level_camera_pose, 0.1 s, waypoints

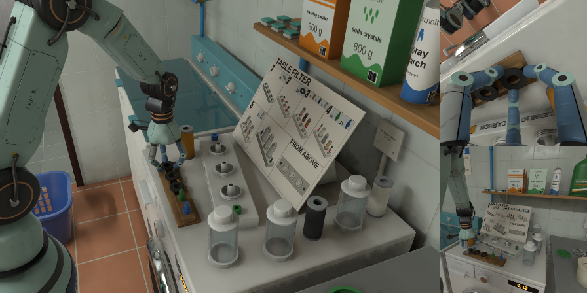R -157 636 899, 0 100 0, 65 0 76, 34, tips 0 -24 146, 21 12 146, -22 13 147. Base. Camera 659, 0 54 84, 100 0 0
R461659475500600500565500576034t500500500i500500500m500500500 B500500500

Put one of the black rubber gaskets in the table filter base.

R464638476500600500565500576019t500510496i487494495m514492493 B499500500
